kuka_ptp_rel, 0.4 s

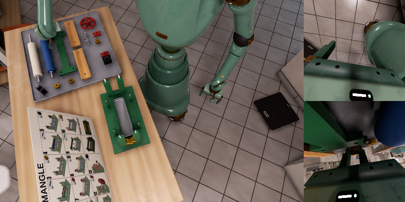R joints 79 64 -120 80 101 -110 13, 301 -604 887, -49 -60 -64, 77 -63 0, 23. L joints -18 21 -19 55 30 -33 14, 75 343 521, 1 0 -100, 0 -100 0, 110. Torso joints 398. Base. Camera 779 291 1765, -37 -20 -91, -48 88 1

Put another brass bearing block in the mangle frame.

R: PTP_REL {A1 6.07, A2 4.63, A3 0.49, A4 6.36, A5 3.60, A6 -8.69, A7 3.15}
R: GRIP(0.0)
